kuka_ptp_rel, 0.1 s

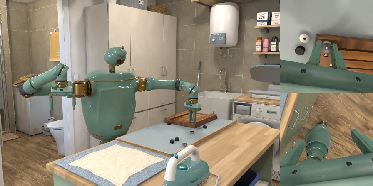R joints 100 102 -60 133 -127 146 -173, 268 -420 212, 0 0 -100, -50 -87 0, 110. L joints 93 68 -85 100 123 -109 -16, 483 394 64, 0 0 -100, -99 -12 0, 22. Torso joints 290. Base. Camera 1646 -877 497, -81 58 -14, 58 81 0

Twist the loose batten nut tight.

R: PTP_REL {A1 -0.02, A2 -0.04, A3 0.09, A4 -0.02, A5 -0.04, A6 0.11, A7 -0.05}
L: PTP_REL {A1 0.21, A2 0.03, A3 -0.23, A4 0.02, A5 -0.01, A6 0.11, A7 -12.87}
L: GRIP(0.2)
